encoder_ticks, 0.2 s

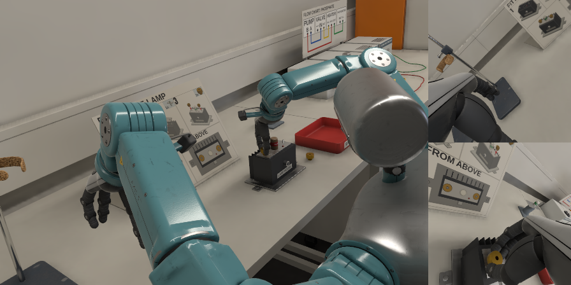R joints 148 30 -110 102 89 -98 108, 567 -188 109, 0 0 -100, 72 -70 0, 17, tips 15 32 123, 23 64 125, 6 63 124. L joints 38 120 18 107 117 -82 23, 429 399 232, 0 0 -100, -100 0 0, 96, tips 15 12 123, 21 -106 124, 4 -106 125. Torso joints 139. Base. Camera -86 704 603, 64 -67 -39, -75 -65 -10
3734,2390,796,3210,3064,937,3274,17,15,32,123,23,64,125,6,63,124,2481,3408,2248,3260,3379,1120,2313,96,15,12,123,21,-106,124,4,-106,125,139,0,0,2048

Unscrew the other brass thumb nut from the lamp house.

3724,2465,829,3270,3019,1019,3095,0,20,69,104,21,45,117,5,46,116,2481,3408,2249,3260,3379,1120,2313,96,15,12,123,21,-106,124,4,-106,125,139,0,0,2048
